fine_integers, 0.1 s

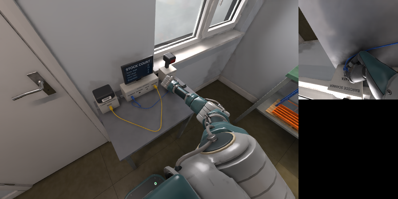R 601 -571 39, 66 -74 -12, -6 11 -99, 0, tips 17 37 124, 16 55 126, 6 45 62, -10 43 55, -22 42 51. Base. Head -33 52. Camera 115 -47 673, 52 -33 -79, -55 -84 0
60086,-57127,3882,-6970,19250,-16808,0,1700,3727,12375,1607,5488,12594,631,4535,6243,-1019,4304,5543,-2205,4218,5080,0,0,0,-5766,9059

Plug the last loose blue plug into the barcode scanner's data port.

60395,-56932,3974,-6968,19178,-16762,0,1700,3627,12375,1607,5588,12594,628,4537,6234,-1044,4354,5586,-2148,4172,5112,-6,-5,3,-5764,9059
